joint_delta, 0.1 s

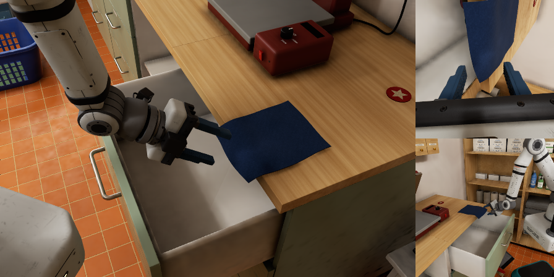R joints -76 32 137 -126 52 69, 318 432 280, 77 40 -51, 36 38 85, 56. Torso joints 489. Camera 477 -40 818, -24 65 -72, 94 35 0

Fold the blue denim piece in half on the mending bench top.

R483592515434683649500
